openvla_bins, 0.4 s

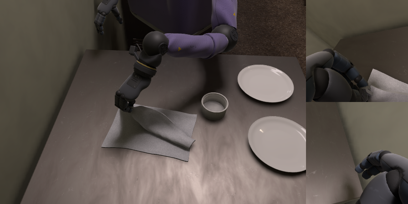R -175 -312 1044, 4 66 75, -76 50 -41, 83, tips 17 -11 104, 26 92 107, 7 92 107. L -74 12 767, -3 70 72, 64 -54 55, 0, tips 16 -32 106, 26 -46 107, 7 -46 107. Camera 1596, -3 -66 -75

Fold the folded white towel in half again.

128 128 128 128 128 128 255 128 128 128 128 128 128 128 128 128 110 143 116 125 116 116 0 128 128 128 128 128 128 128 128 128
